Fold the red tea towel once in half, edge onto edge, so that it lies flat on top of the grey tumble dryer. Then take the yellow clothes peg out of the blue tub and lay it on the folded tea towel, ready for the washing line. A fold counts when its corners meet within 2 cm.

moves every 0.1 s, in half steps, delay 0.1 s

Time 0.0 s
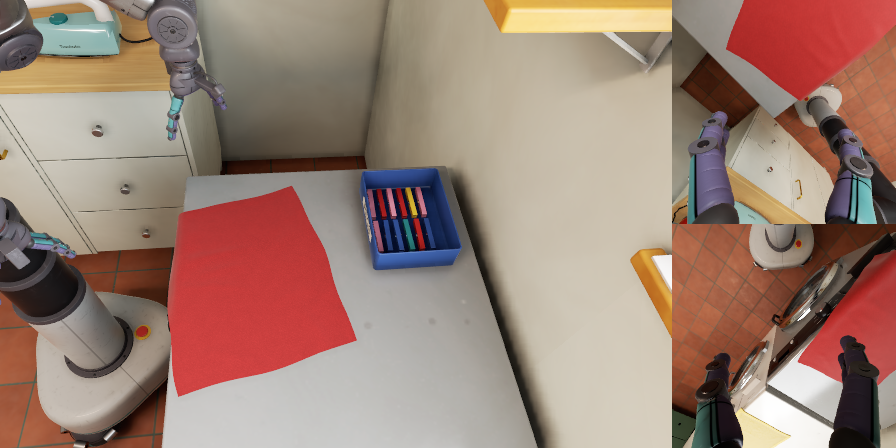C555 R411638326500600500563500577083t500450596i508549597m492549597e362570316 L453631393500600500437500422083t500550596i508451597m492451597e406559388

hold
R502510501503504493500t500504500i500496500m500496500 L499510497500512500500t500496500i500504500m500504500
R506528500507512483500t500507500i500493500m500493500 L497526492500528500500t500493500i500507500m500507500
R512546498509520471500t500510500i500490500m500490500 L494544489500546500500t500490500i500510500m500510500
R514562497513526462500t500510500i500490500m500490500 L491558486500560500500t500493501i500505501m500505501
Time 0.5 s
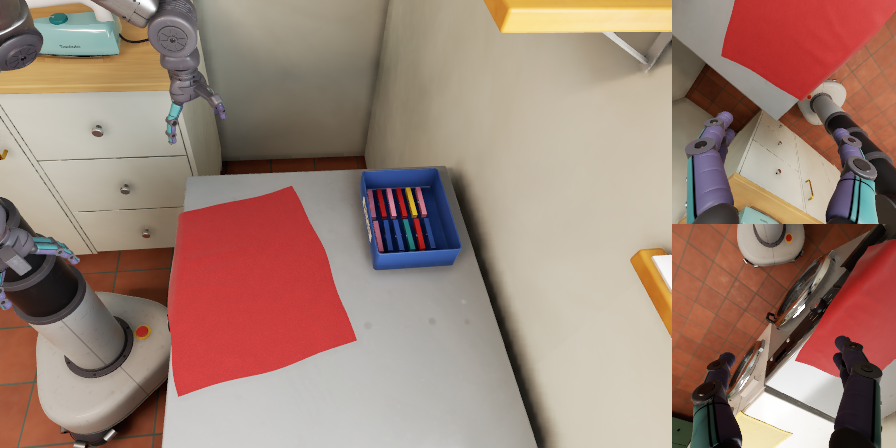C555 R412642326509600503567492573077t500455596i508543597m492543597e362570315 L453635392500600500426500432077t500545596i508456597m492456597e407560388

R515568500514528458500t500509500i500490500m500490500 L490564483500568500500t500477501i500517502m500517502
R515570500516530459500t500507500i500489500m500489500 L490566481500570500500t500502500i500501500m500501500
R517570500517530457500t500506500i500489500m500489500 L492566482500570500500t500503499i500499499m500499499
R517570500518530455500t500505500i500496500m500496500 L491566484500570500500t500494499i500506499m500506499
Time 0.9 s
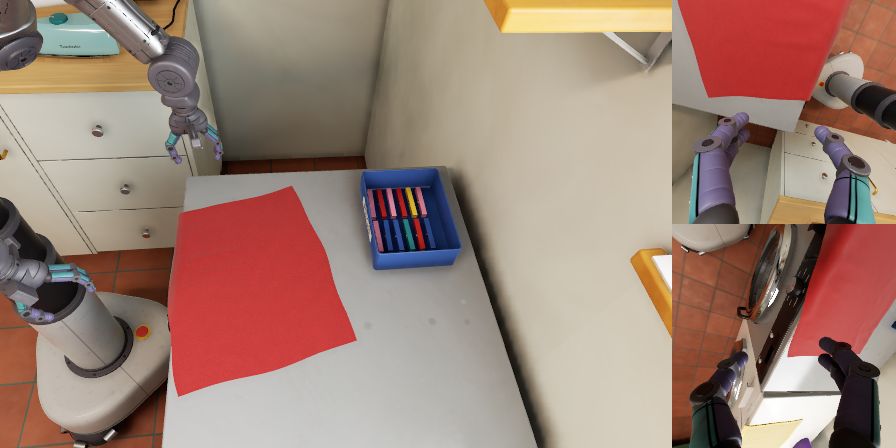C555 R416657325539592509575463555054t500466597i508531597m492531597e365572316 L451649388500600500403500477057t500534598i508466598m492466598e414563391

R519570501516528455500t500506500i500496500m500496500e555556539 L490566483498570499500t500471495i500523498m500523498
R520568499516528455500t500499500i500499500m500499500e546576508 L490564483498568499500t500498500i500501500m500501500
R518568499513530456500t500510499i500488498m500488498e535592477 L490564481500568500500t500513499i500490499m500490499
R518570499513530456500t500498500i500499500m500499500e522608457 L490566481500570500500
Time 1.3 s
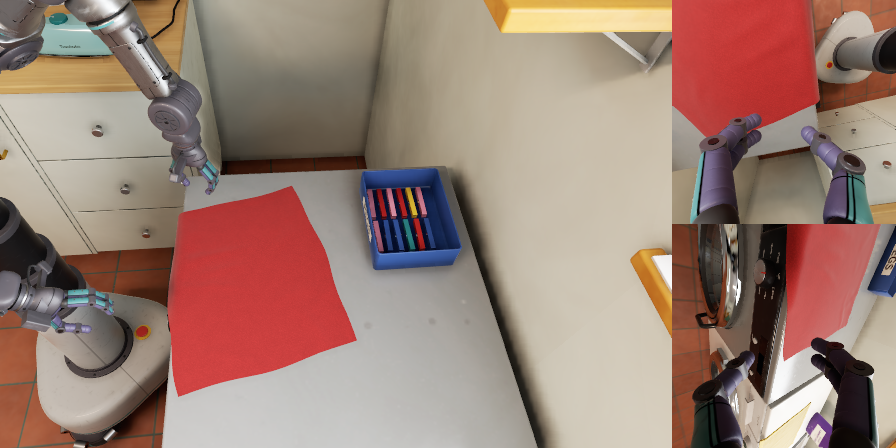C555 R420672326568573508568434533045t500470597i508526597m492526597e376584323 L449663385500600500404500528039t500524597i508474598m492474598e423570392

R520570499515530457500t500501500i500501500m500501500e504624446 L490566481500570500500
R519570501515530457500t500507499i500499500m500499500 L491566484500570500500
R516570498515530457500t500502500i500502500m500502500e483636474 L491564484500568500500
R515568500514528458500e473634491 L491562484500564500500
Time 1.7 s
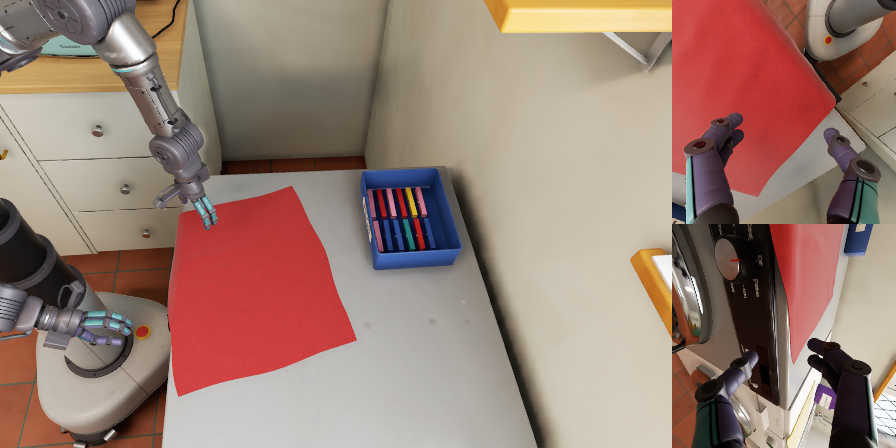C555 R425687326588548497548413511036t500475596i508523597m492523597e378610314 L447678381500600500432500573065t500538596i508462597m492462597e430581389

R511560500511524466500t500498500 L491552486500556500500
R507544503510518476500 L493538491500542500500
R506526502506510485500 L496522494500524500500
R504510501503504493500 L499508497500510500500
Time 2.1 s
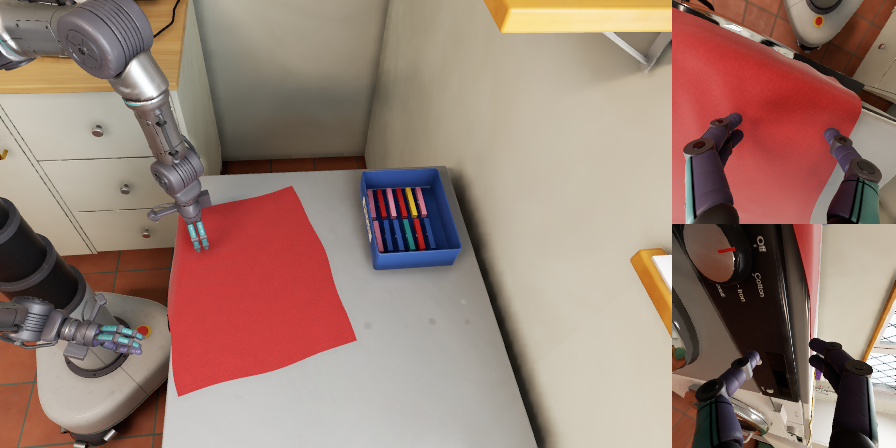C555 R427698325595527485527404497039t500474596i508525597m492525597e373633315 L446688378500600500463500593065t500539596i508462597m492462597e434591386

hold
hold
hold
hold
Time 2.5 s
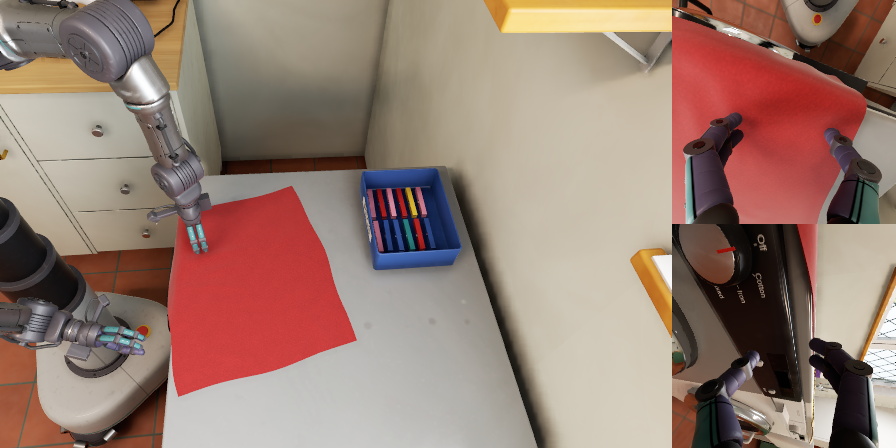C555 R428699325595526485525403496040t500474596i508525597m492525597e372636316 L446689378500600500466500594065t500539596i508462597m492462597e434592386

L500502500
L500514500
L499518502
L500512500
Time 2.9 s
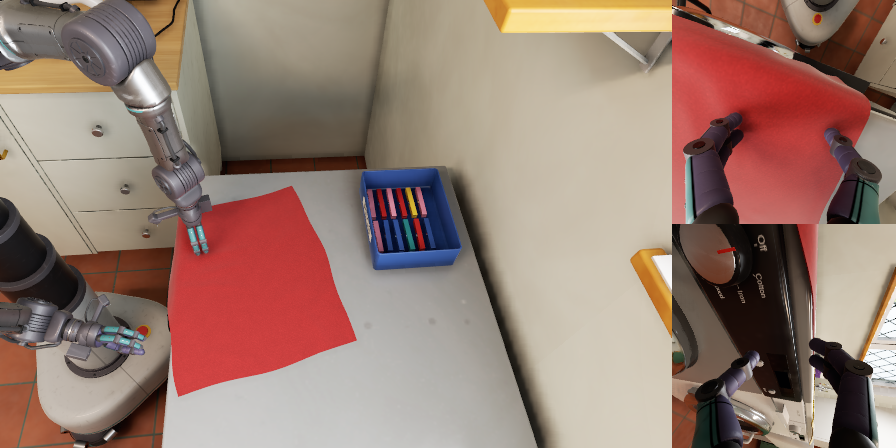C555 R428699325595526485525403496040t500474596i508525597m492525597e372636316 L446691378500600500465500594065t500539596i508462597m492462597e434593385

L500508500
L500506500
R500500500 L500504500
hold
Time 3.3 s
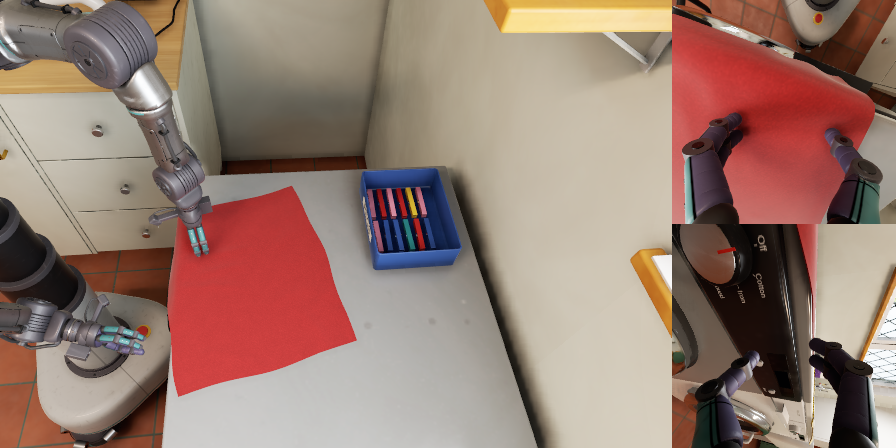C555 R428699325595526485525403496040t500474596i508525597m492525597e372636316 L446691378500600500465500594066t500539596i508462596m492462596e435594385

L499502502
L501502507500502500500
L505504515500506500500
L507504525500510500500
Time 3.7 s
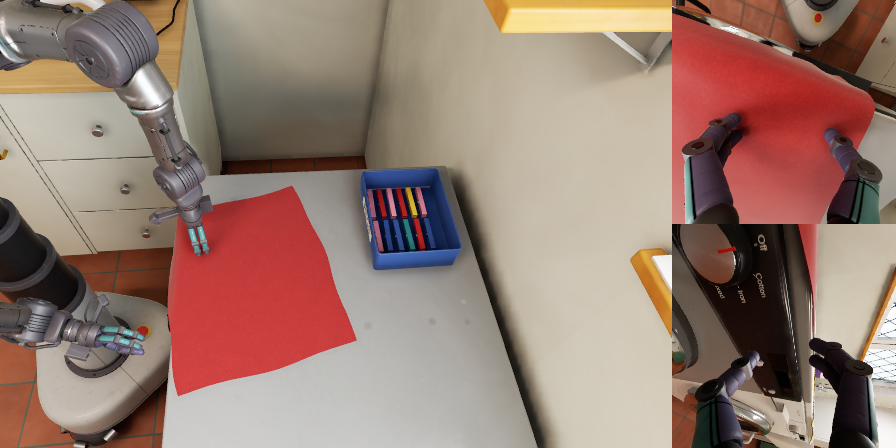C555 R428699325595526485525403496040t500474596i508525597m492525597e372636316 L446691379500600500466500594066t500539596i508461597m492461597e435594386

L510504530500512500500
L512504535500514500500t500501500m500500501
R500500500 L513504538500514500500
L510504539500514500500i500501501m500501501
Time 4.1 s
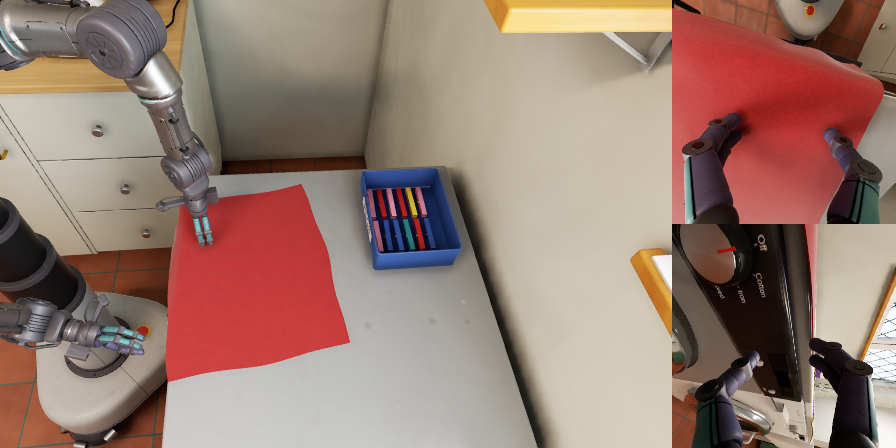C555 R428699325595526485525403496040t500474596i508525597m492525597e372636316 L448691385500600500475500597066t500538596i508461597m492460597e437594391

L509504536500514500500
L509504532502512501500t500502500
L507504526502510501500m500503500
L504504521500508500500t500496501i500505501m500504501
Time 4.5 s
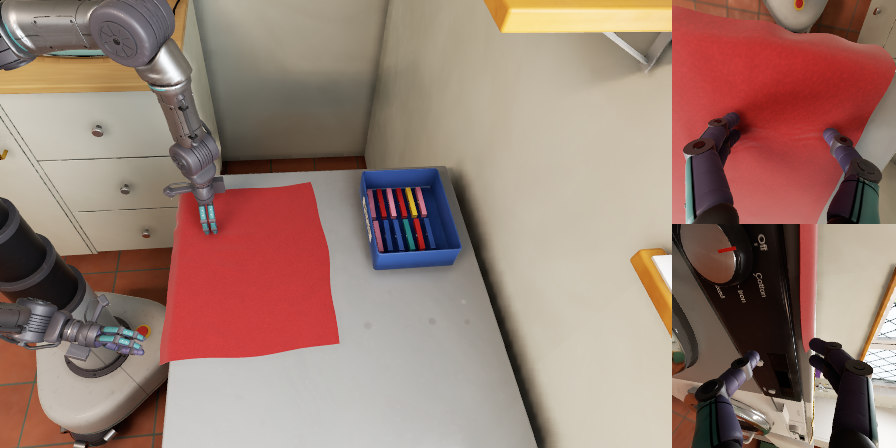C555 R428699325595526485525403496040t500474596i508525597m492525597e372636316 L450691392500600500484500599067t500538596i508460597m492459597e439594397

L504504517500506500500t500488500i500510501m500510501
Lt500481499i500516501m500515501
hold
Lt500491500i500509500m500508500
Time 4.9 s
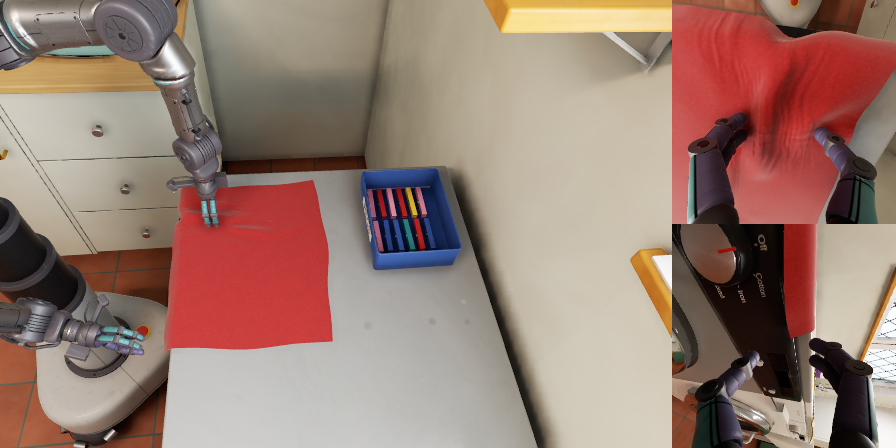C555 R428699325595526485525403496040t500474596i508525597m492525597e372636316 L451691394500600499488501599048t500526596i508467598m492467597e439594400

Lt500500501i500505499
Lt500504500i500502499m500502499
Lt500498499i500507499m500508499
Lt500499500
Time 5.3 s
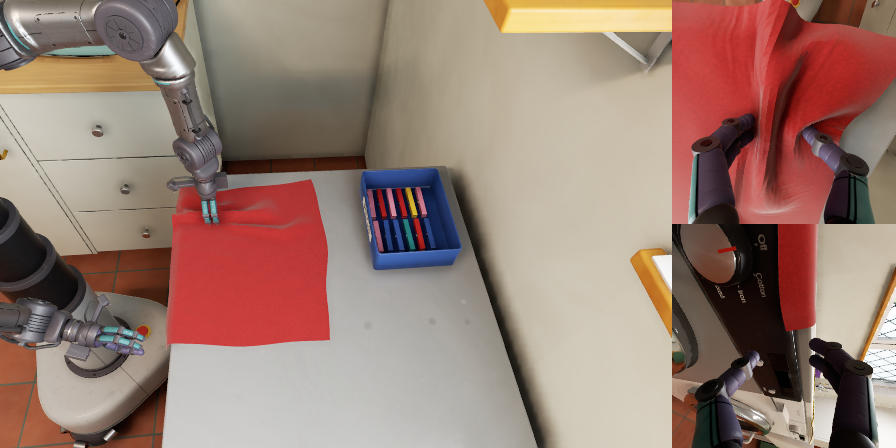C555 R428699325595526485525403496040t500474596i508525597m492525597e372636316 L451691394500600499488501599039t500522596i508472597m492471597e439594400

Lt500499500i500505500m500505500
Li500503500m500503500
hold
hold
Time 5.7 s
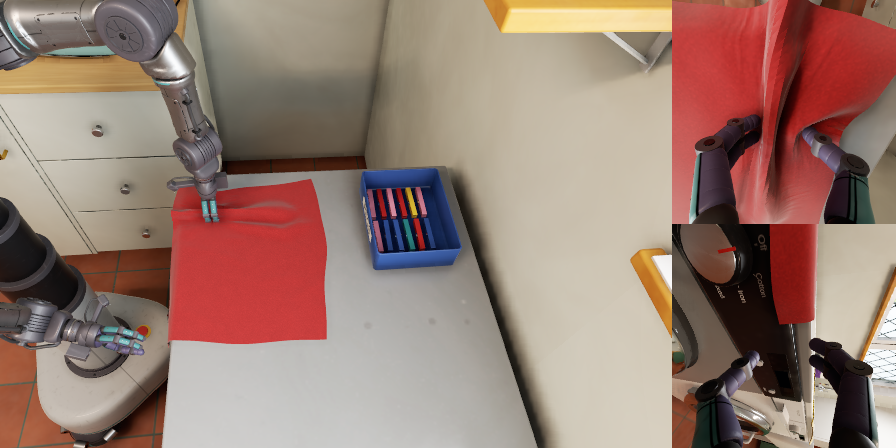C555 R428699325595526485525403496040t500474596i508525597m492525597e372636316 L451691394500600499488501599033t500521595i508477596m492476596e439594400

hold
hold
Lt500501501
hold
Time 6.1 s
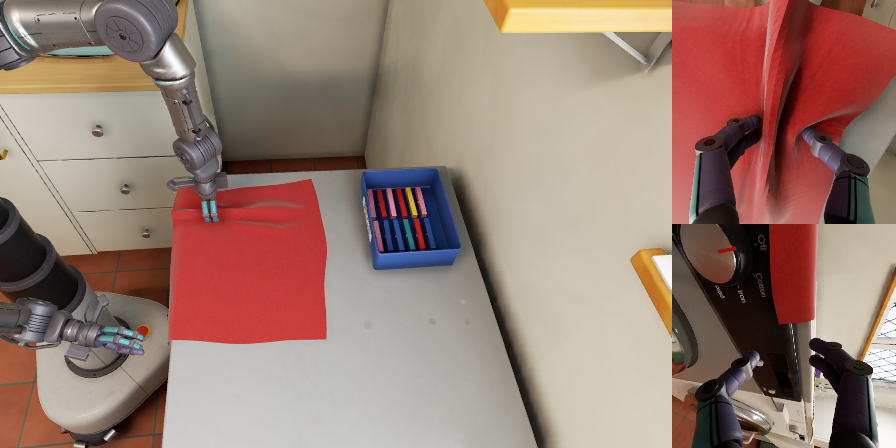C555 R428699325595526485525403496040t500474596i508525597m492525597e372636316 L451691394500600500488500599033t500521595i508477596m492476596e439594400

hold
hold
L499504504t500504501i500498501m500498501
L500504506t500513502i500489502m500490502
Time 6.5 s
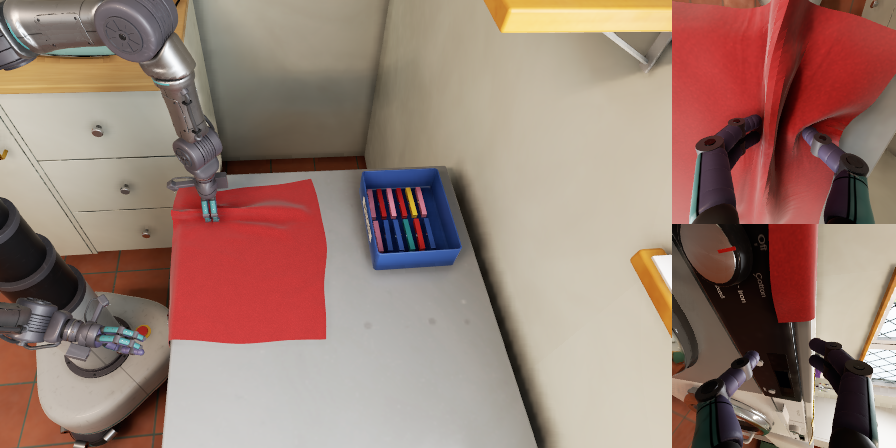C555 R428699325595526485525403496040t500474596i508525597m492525597e372636316 L451691394500600500488500599033t500520596i508477596m492476596e439594400

L499504508t500521501i500482501m500483501
L499504508t500522500i500481500m500482500
L500506506t500518497i500483498m500484498
L500506504t500512497i500488498m500488498
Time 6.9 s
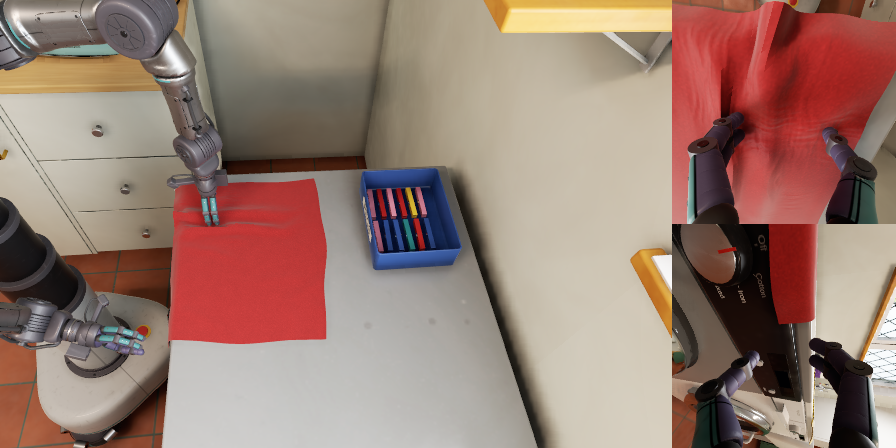C555 R428699325595526485525403496040t500474596i508525597m492525597e372636316 L451691395500600499488501599067t500539597i508461598m492461598e439594401

L499504504t500511497i500491498
L499502504m500493498
Lt500504498i500498499m500496499
Lt500502499m500499499
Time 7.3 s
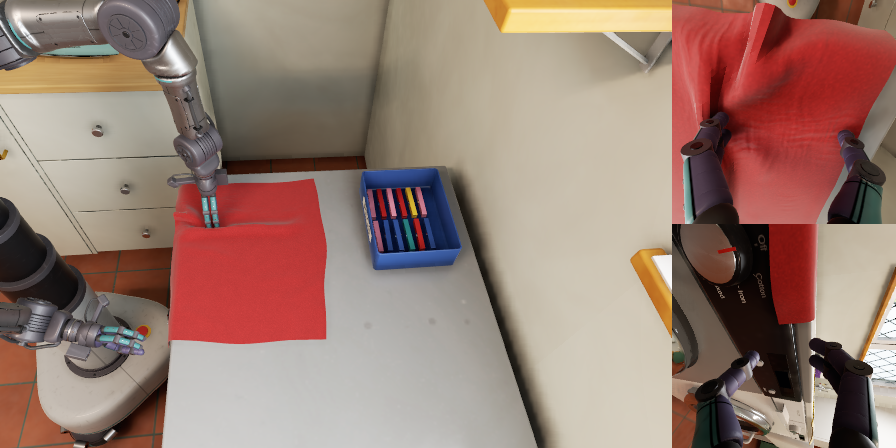C555 R428699325595526485525403496040t500474596i508525597m492525597e372636316 L450691396500600500488500599083t500550594i508452596m492452596e440594401

Lt500499500m500499500
Lt500488504i500508503m500508503
Lt500477504i500516504m500516504
L499500504t500469502i500523504m500524504
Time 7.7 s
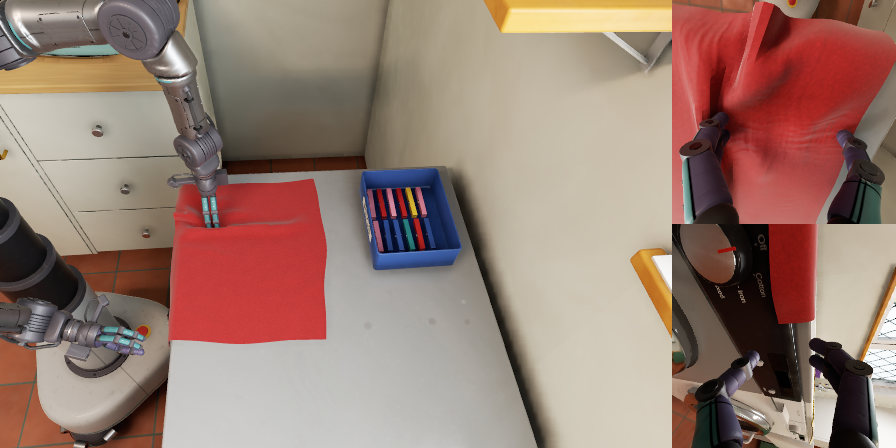C555 R428699325595526485525403496040t500474596i508525597m492525597e372636316 L450691396500600500488500599082t500547595i508454596m492453596e440594401

L499504508t500469499i500523502m500524502
L499506513t500479498i500516500m500516500
L498508516t500496499i500507499m500507499
L497490518496498499500t500507500i500502499m500501499
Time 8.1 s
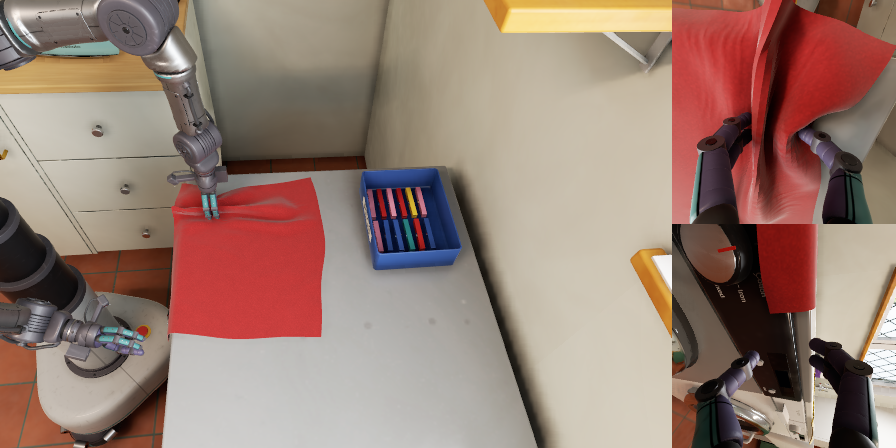C555 R428699325595526485525403496040t500474596i508525597m492525597e372636316 L450691397500600499488501599034t500516596i508471599m492472599e440593402

L493464517491496496500t500506500i500502499m500502499
L478456517473492491500t500486494i500515496m500515496
L459468522457488485500t500504500i500502499m500502499
L450486523451486483500
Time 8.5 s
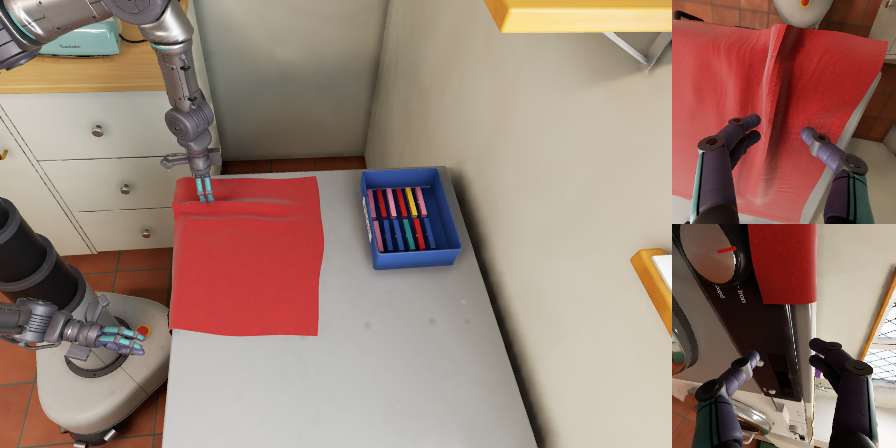C555 R428699325595526485525403496040t500474596i508525597m492525597e372636316 L447684401506599485484516597025t500515594i508480596m492480597e438588411

L467496513470492490500t500511502
L488498504490498498500
hold
L500500500i500499500
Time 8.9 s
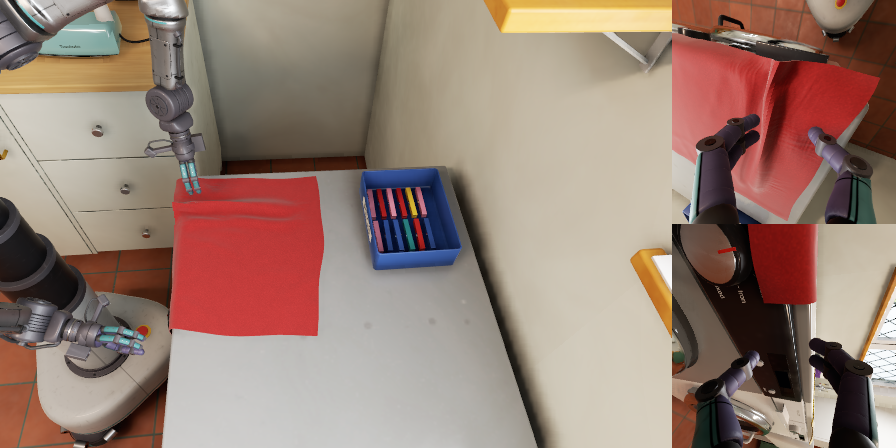C555 R428699325595526485525403496040t500474596i508525597m492525597e372636316 L441683403513594467481535592039t500526596i508476597m492475597e436588428

hold
hold
L479498509481494493500
L458498520462488487500
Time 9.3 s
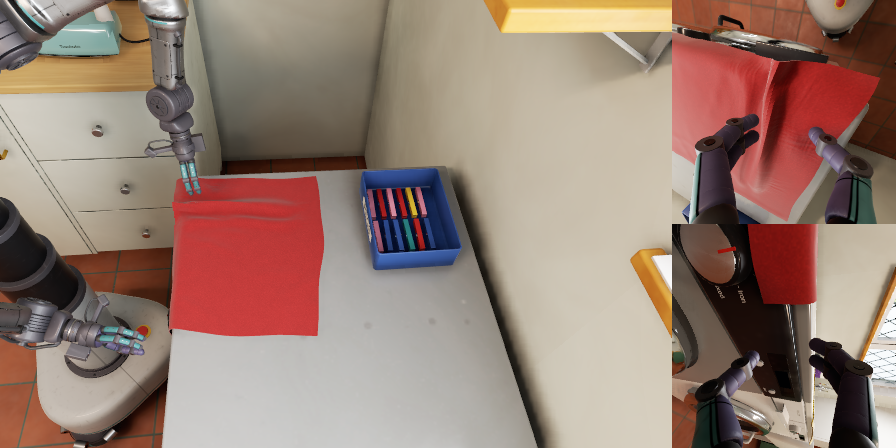C555 R428699325595526485525403496040t500474596i508525597m492525597e372636316 L441683403514593466481536591040t500526596i508475597m492475597e436588428

L443500525449486482500
L435504522443484481500e463564582
L436508520440484483500
L442514522441486481500
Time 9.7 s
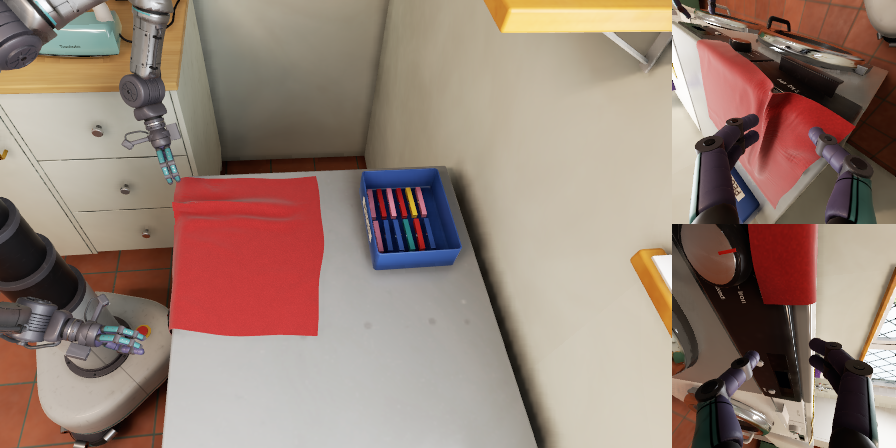C555 R428699325595526485525403496040t500474596i508525597m492525597e372636316 L429683408531571436478570568040t500526596i508475597m492475597e428599449

L458536520441486481500
L474556517447486483500
L487560512458488486500
L494550504471492491500
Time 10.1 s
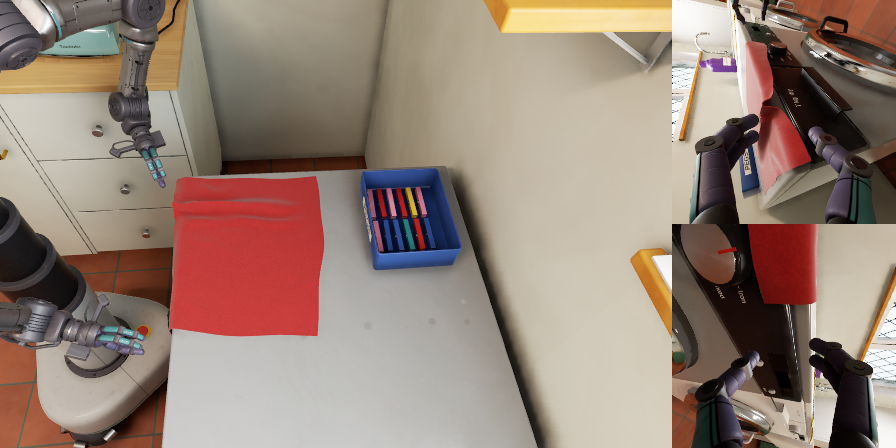C555 R428699325595526485525403496040t500474596i508525597m492525597e372636316 L421692411546535419484594531040t500526596i508475597m492475597e416621460

L499528502487496495500
hold
L501500498500500500500
L501500498
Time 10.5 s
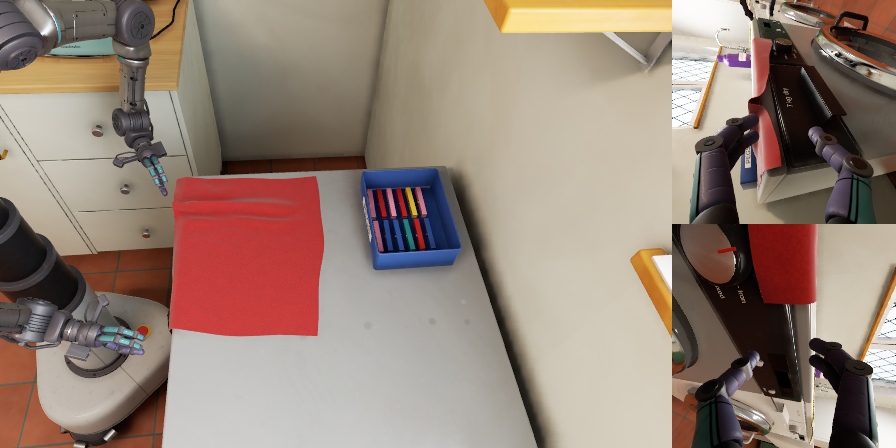C555 R428699325595526485525403496040t500474596i508525597m492525597e372636316 L421697412550526417487597522040t500526596i508475597m492475597e409632460

L500500500
R500498500 L502498501t500498500i500502500m500502500
R504492501500500504500 L514494503t500495499i500504499m500504499
R509484504502500512500 L528490505t500499500i500501500m500501500
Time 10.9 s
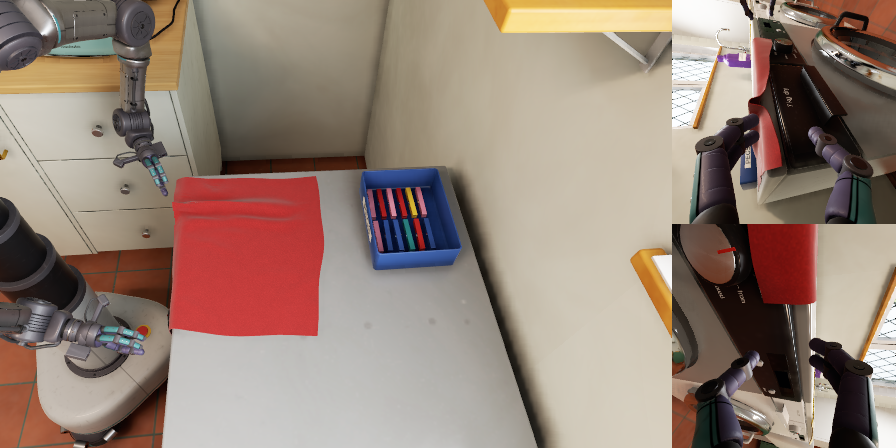C555 R428698325595526485526403496040t500474596i508525597m492525597e372636316 L422696412550526417487597522038t500525596i508476597m492476597e409632460

R517474507504500517500 L535490505
R520466508504500521500 L533492503t500501500i500499500m500499500
R522462511503500525500 L528494500
R523460511504500527500 L523496501t500498500i500502500m500502500
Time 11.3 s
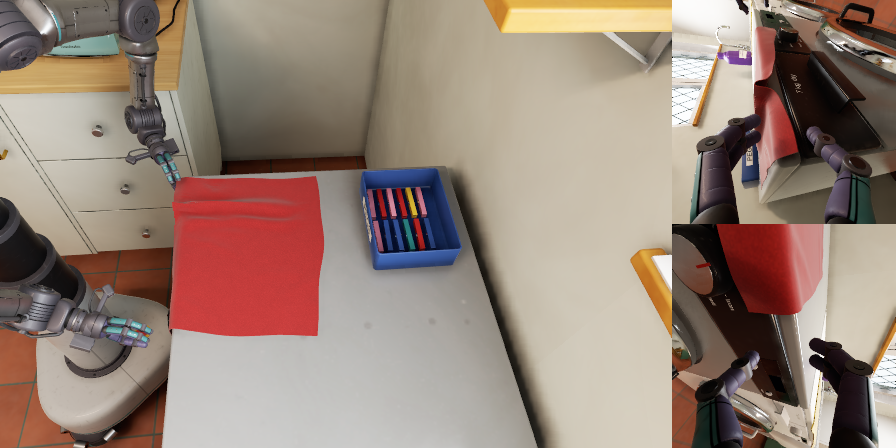C555 R431693327591539485539408494040t500474596i508525597m492525597e376627315 L429695413549526417487597522036t500524596i508476597m492477597e412629460

R526462510505500526500e514444503 L514496501t500495500i500505500m500505500
R528466511505500526500e508458501 L504496501
R532476513504500527500e505468504 L497496501t500495500i500505500m500505500
R536484512504500527500e509476516 L497494501t500495500i500505500m500505500
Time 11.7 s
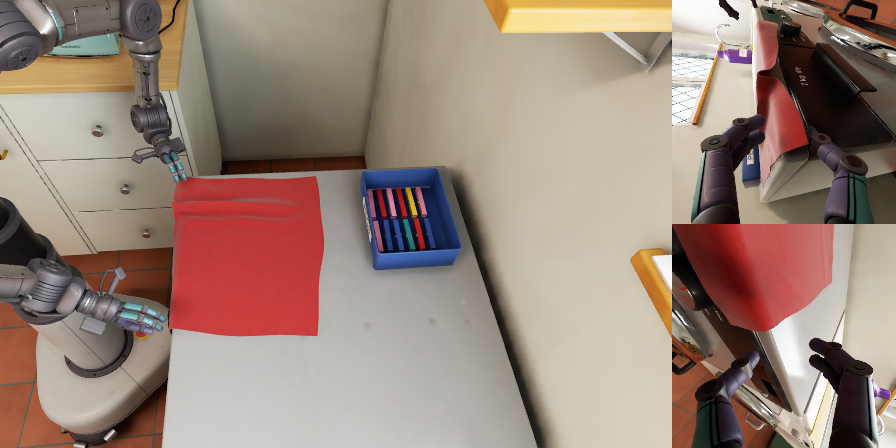C555 R437685329581557487556418491040t500474596i508525597m492525597e379615315 L431694413549526417487597522028t500520596i508480597m492481597e413628460

R538494513505500526500e513486531 Lt500495500i500505500m500505500
R539500516505500526500e514494540 L499494502t500495500i500505500m500505500
R535500514504502523500e515500545 L497494501t500495500i500505500m500505500
R530502512503502519500e512508541 L497494501t500496500i500505500m500505500
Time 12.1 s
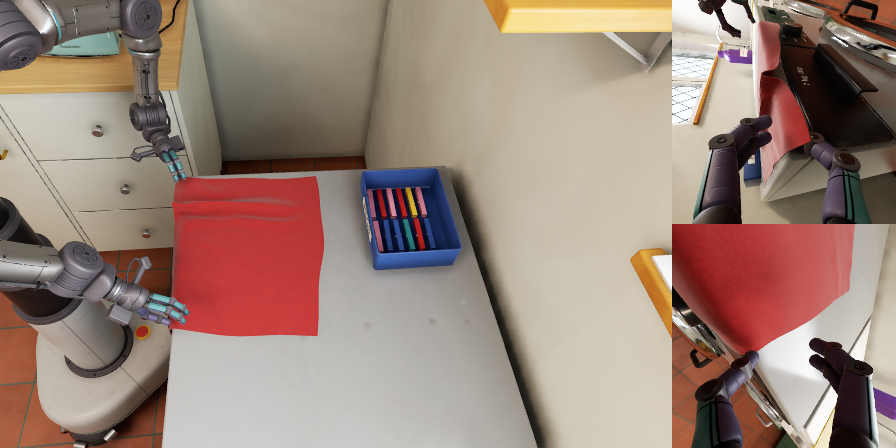C555 R445685333568572489571431489040t500474596i508525597m492525597e381612321 L431693413550526417487597522017t500514596i508486597m492486597e413627460

R522504509504500512500e504514523 L497494501t500496500i500505500m500505500
R513510505501500507500e500526506 L497496501t500496500i500505500m500505500
R506516502500500504500 L497500501t500496500i500505500m500505500
R504518500 L497502501t500495500i500505500m500505500
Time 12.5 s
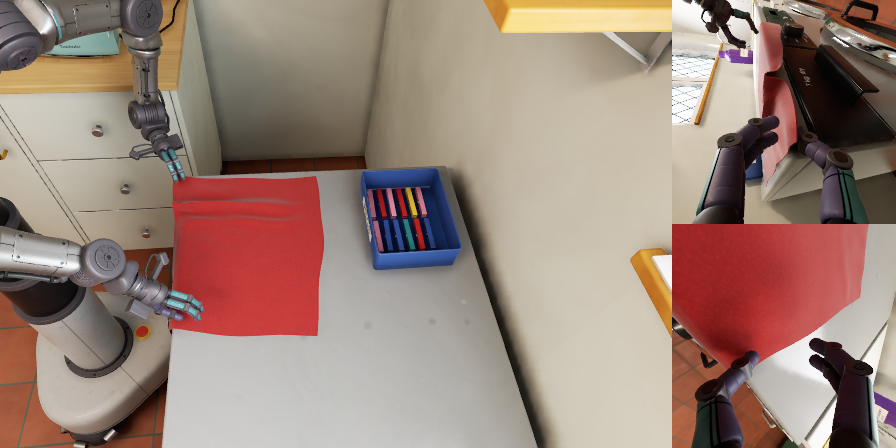C555 R449686335562578489577437487040t500474596i508525597m492525597e382615327 L430692413550526417487597522006t500509596i508491597m492492597e414626460

R510512496 L497504501t500495500i500505500m500505500
R517504490e496530500 Lt500495500i500505500m500505500
R523502485t500496501 L500502500t500495500i500505500m500506500
R526500489501498498500 Lt500495500i500506500m500506500
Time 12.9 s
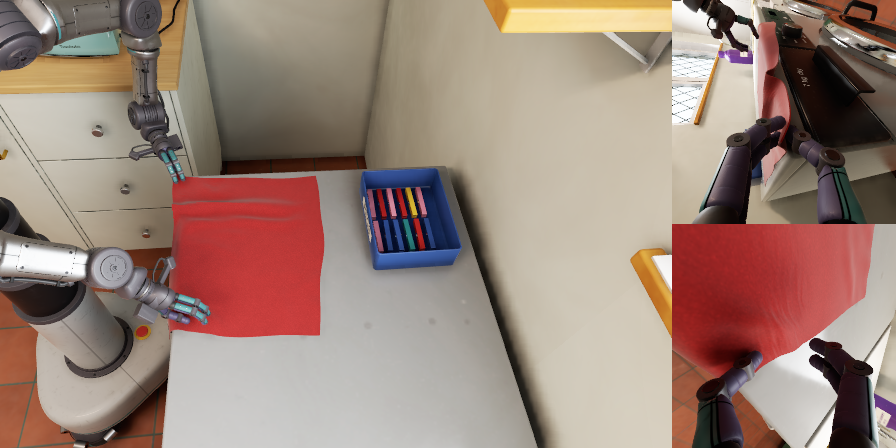C555 R452688333562578490577437487037t500477596i508525597m492525597e382621328 L430693414550526417487597522000t500505597i508496597m492496598e413627460

R532490502500496494500t500495501e491550518 Lt500493499i500507499m500507499
R520496488500500500500t500495500e486552518 Lt500493497i500506497m500507497
R500492474t500499500e491516484 Lt500486492i500512494m500513493
R490472483497502501500e497474447 Lt500480488i500516491m500518490
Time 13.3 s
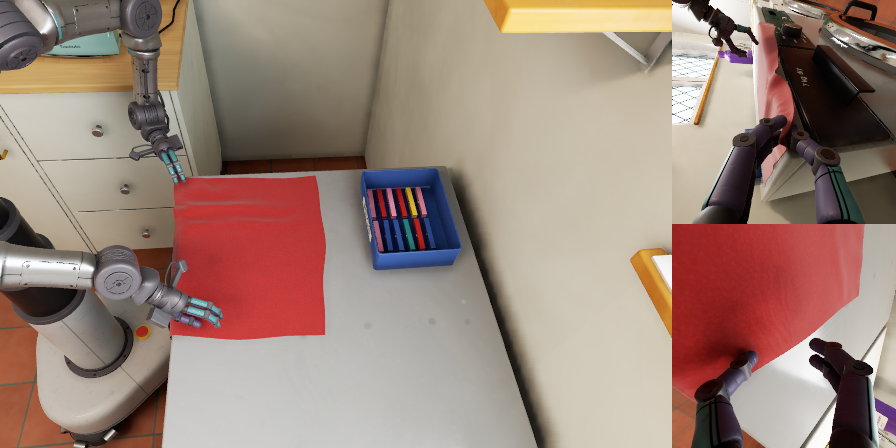C555 R457687331562578490577437487040t500474596i508525597m492525597e380630331 L430693414550526417487597522000t500505598i508497599m492496599e413627460

R475470492497500492500e492458423 Lt500479487i500517490m500519490
R455486493498500484500t500501500
R440494493497500480500
R425498494496500473500
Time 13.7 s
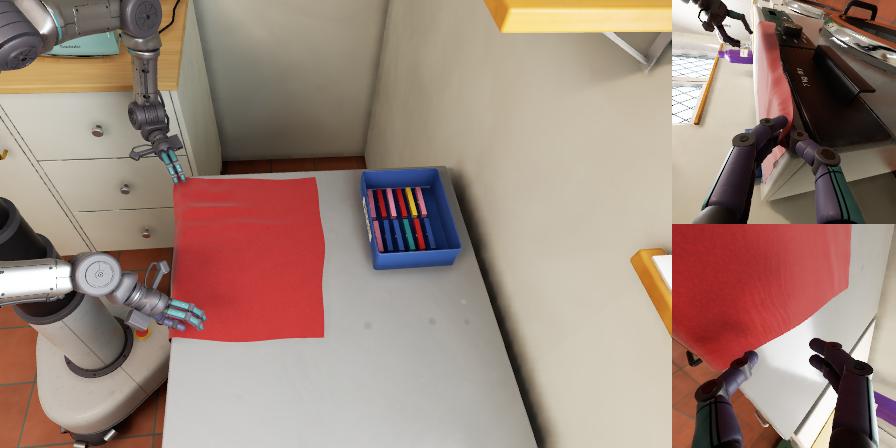C555 R450682329568573488572431489040t500474596i508525597m492525597e378624317 L430693414550526417487597522000t500504597i508498598m492497599e413627460

R420508496494500465500 L500500500
R426524501495500459500
R441540507494500457500
R455552510492500456500
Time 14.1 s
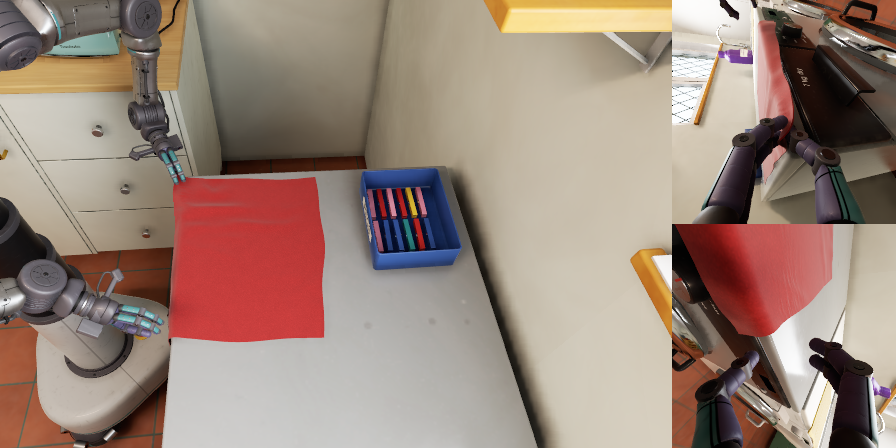C555 R434686328584552486551415491040t500474596i508525597m492525597e366630302 L430693414550526417487597522000t500504597i508498598m492497599e413627460

R465554512492498460500
R474544511495498470500
R484528509495498481500
R492512503
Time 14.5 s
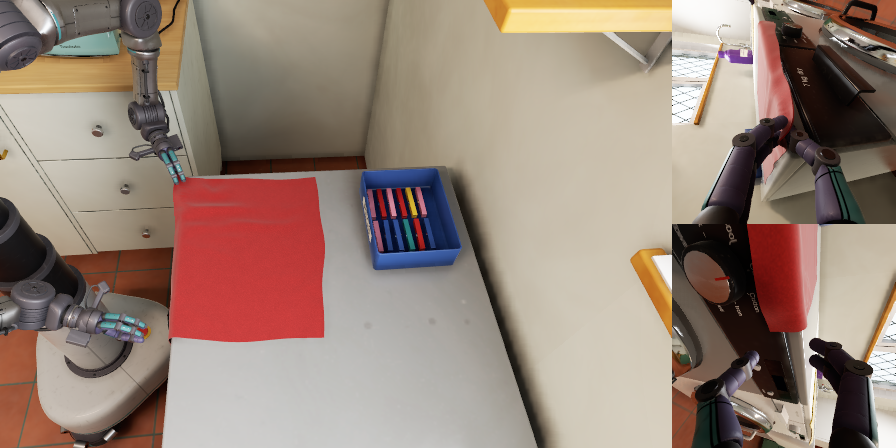C555 R427696330595528484528404495040t500474596i508525597m492525597e358646306 L430693414550526417487597522000t500504597i508498598m492497599e413627460

R498502499499500497500
R500500500
hold
R504494500500500504500
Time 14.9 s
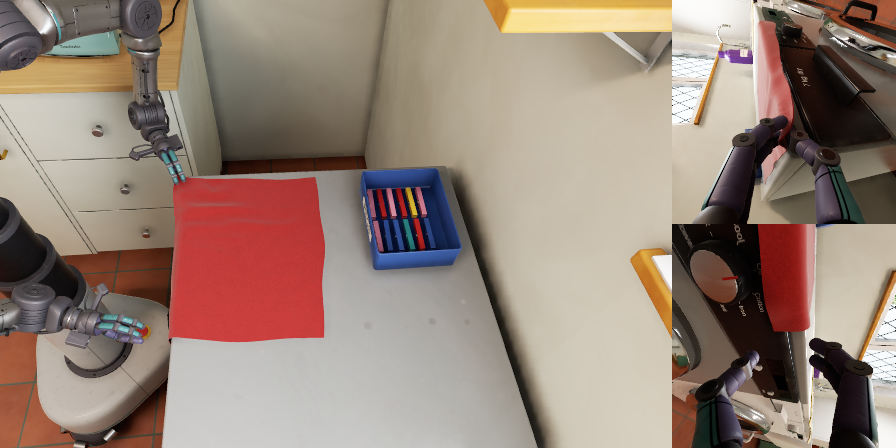C555 R427697330595526484525403496040t500474596i508525597m492525597e357647308 L430693414550526417487597522000t500504597i508498598m492497599e413627460

R513484501502500512500
R522472500504500521500
R534456501506500533500
R542448502508500540500
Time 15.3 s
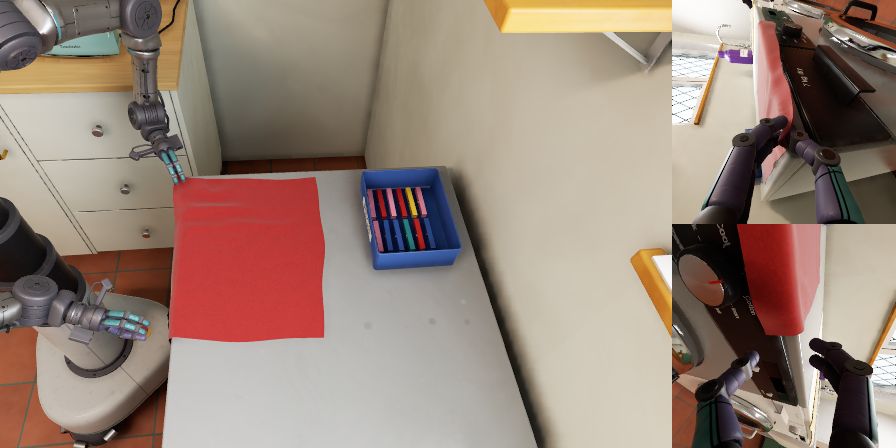C555 R430693330592537485537407494040t500474596i508525597m492525597e360644306 L430693414550526417487597522000t500504597i508498598m492497599e413627460

R551454503508500544500
R555468503507500546500
R557486503508500544500
R553498502509502538500
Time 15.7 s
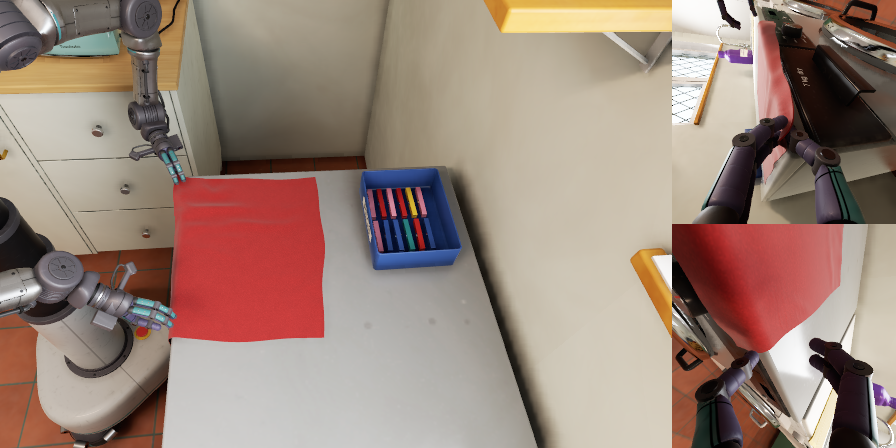C555 R441685331575565487565424490040t500474596i508525597m492525597e371628306 L430693414550526417487597522000t500504597i508498598m492497599e413627460

R540504501506502528500
R527508502504500517500
R514516501
R508518501
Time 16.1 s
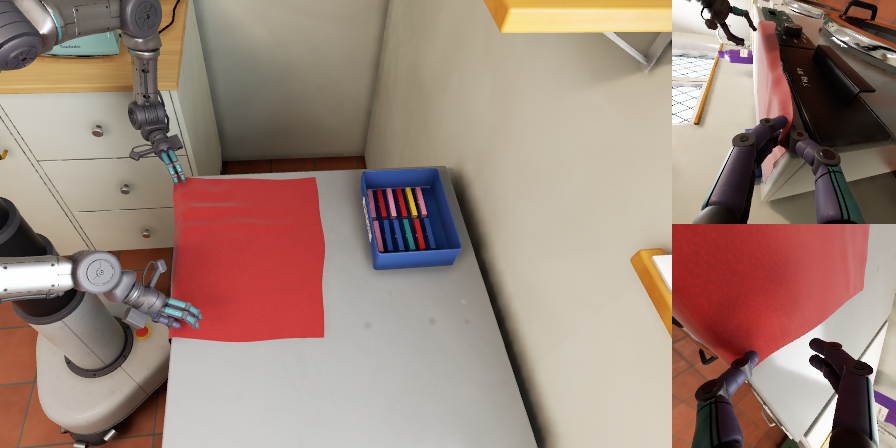C555 R449686331562578490577437488040t500474596i508525597m492525597e378623318 L430693414550526417487597522000t500504597i508498598m492497599e413627460

R512512503
R516506502
R521504502t500497500
R522502500
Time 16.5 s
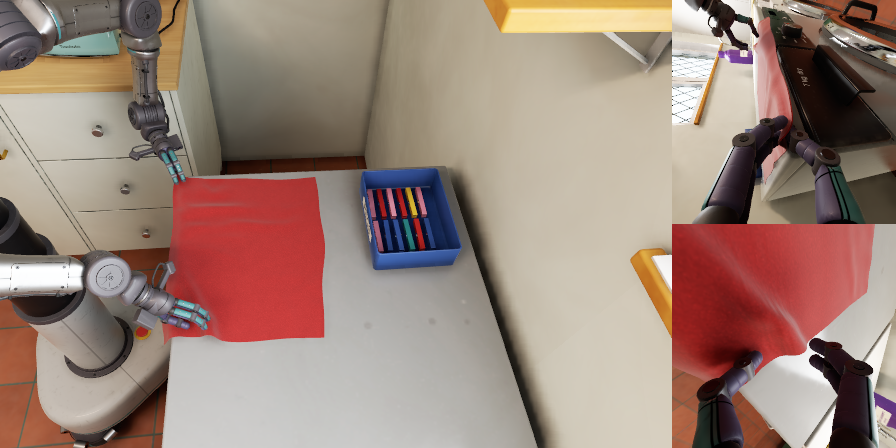C555 R452688332562578490577437488037t500477596i508525597m492525597e379626323 L430693414550526417487597522000t500504597i508498598m492497599e413627460

R519502501t500496500
R514502501t500495501
hold
Rt500495501
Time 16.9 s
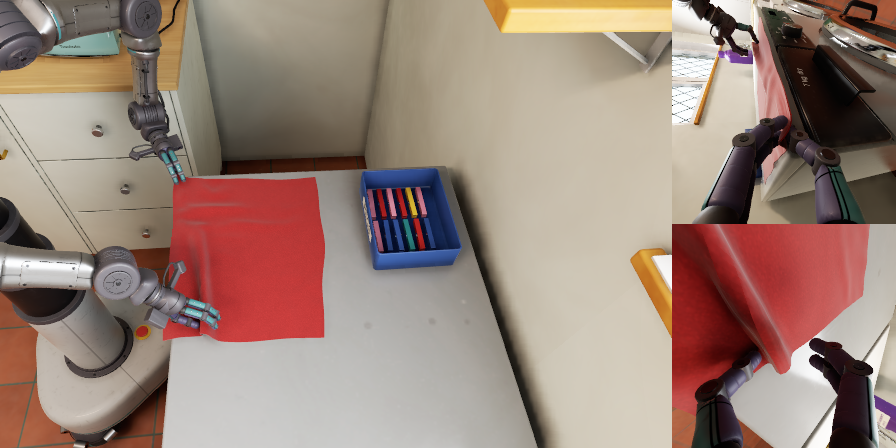C555 R456687332562578490577437487038t500476596i508525597m492525597e380630330 L430693414550526417487597522000t500504597i508498598m492497599e413627460

R498504499
Rt500495500
R498504495t500494500 L498500495
R497504486 L489498485
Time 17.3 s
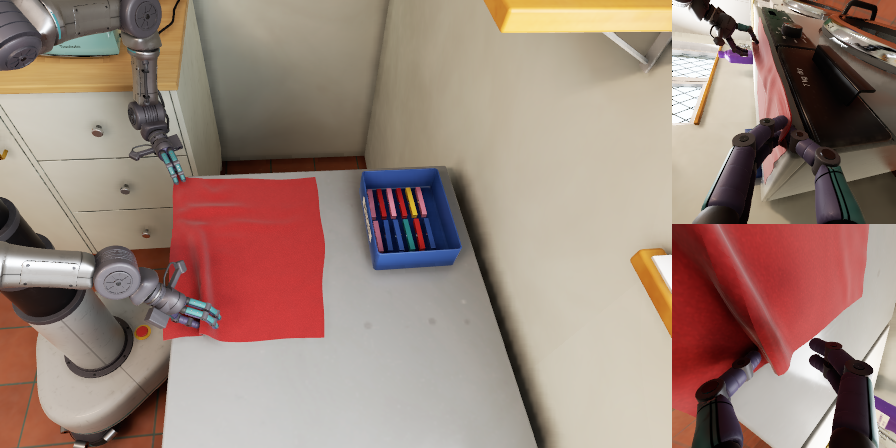C555 R456687332562578490577437488038t500476596i508525597m492525597e380630331 L430693414550526417487597522000t500504597i508498598m492497599e413627460

R496504477 L482498476
R495504474t500493501 L480498470
R495504474 L480498470
R495504474t500492501 L479498472
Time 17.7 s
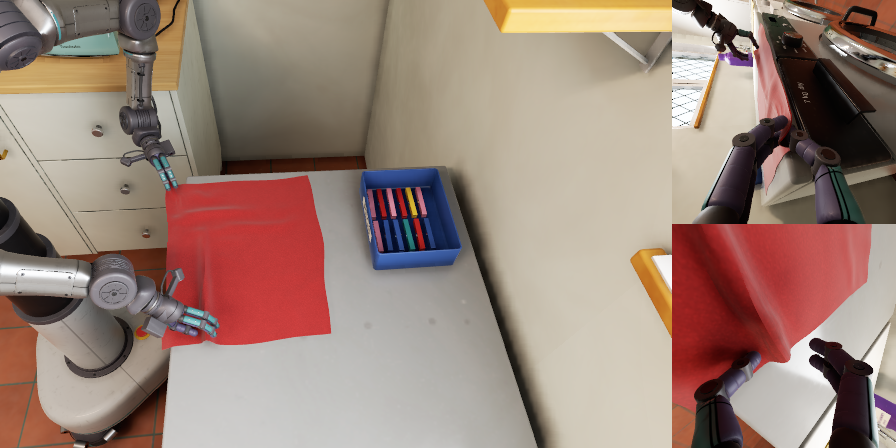C555 R456688328562578490577437488038t500476595i508525597m492525597e379630329 L426692408550526417487597522000t500504597i508498598m492497599e413628460

R496506479 L484498476
R497506486
Rt500491501
L500500500
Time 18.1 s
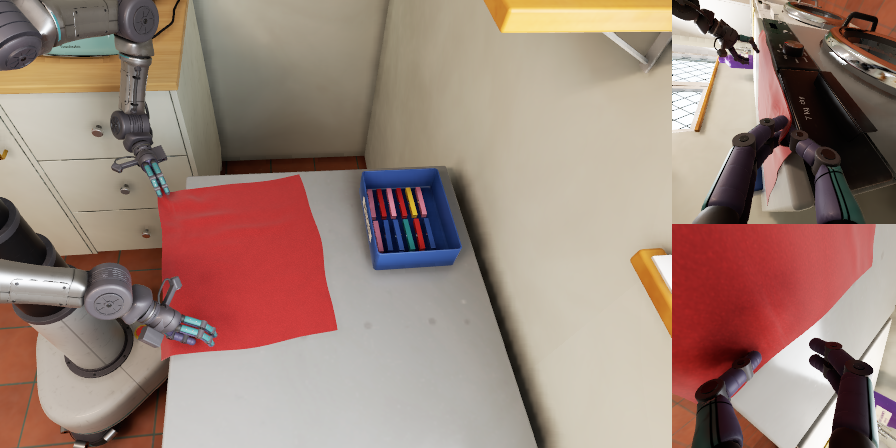C555 R456688325562578490577437487038t500476596i508525597m492525597e379630327 L424692404550526417487597522000t500504597i508498598m492497599e411630460

Rt500490501
hold
Rt500489501
R494506498
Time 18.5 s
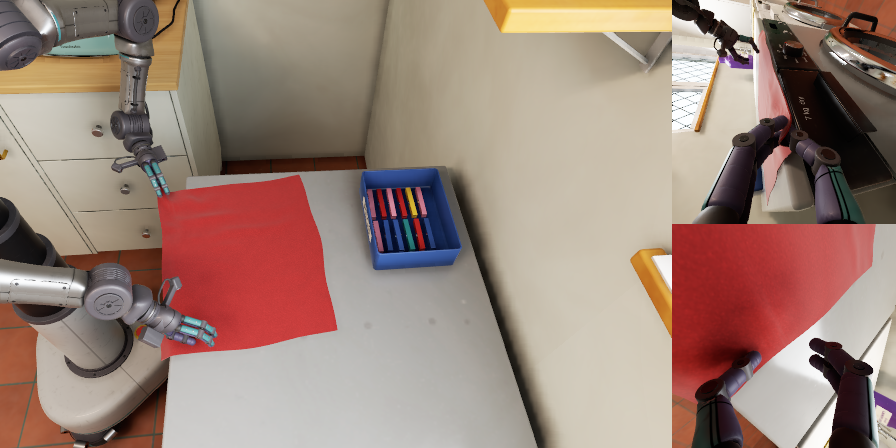C555 R456688325562578490577437487038t500476596i508525597m492525597e379630327 L424692405550526417487597522000t500504597i508498598m492497599e411630460

R488500497t500488501
R484482496
R477470493500500496500t500489500
R457478489497500486500t500498500
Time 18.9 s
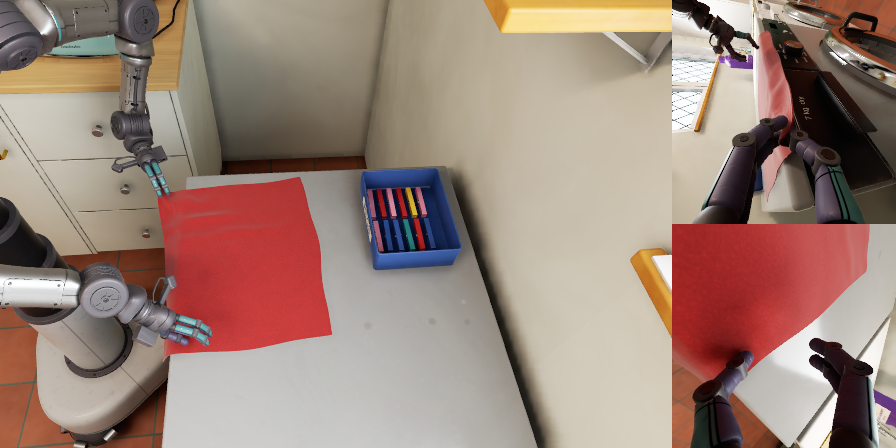C555 R453685324562577490576437488047t500467597i508525597m492525597e379627321 L424692404549526417487597522000t500504597i508498598m492497599e411630460

R440492489494500476500t500506500
R433502490496500468500t500508500
R428514493495500459500t500507499e426558432
R429528495493500454500e420584453
